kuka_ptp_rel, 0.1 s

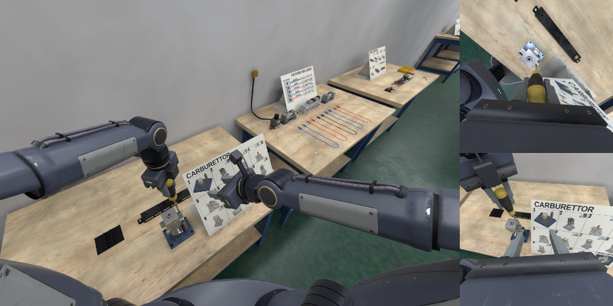R joints -37 2 -3 131 -6 10 -15, 376 9 324, 51 57 -64, 75 -67 0, 54. L joints -20 12 -2 104 -20 71 97, 398 169 299, 1 0 -100, 95 -30 0, 29. Torso joints 593. Base. Camera 54 -5 772, 72 -4 -69, -6 -100 0

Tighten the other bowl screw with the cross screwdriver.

R: PTP_REL {A1 0.02, A2 -0.01, A3 0.01, A4 0.00, A5 0.06, A6 0.01, A7 -0.07}
L: PTP_REL {A1 1.00, A2 0.08, A3 1.21, A4 -0.07, A5 -0.21, A6 0.17, A7 -10.85}
L: GRIP(26.7)
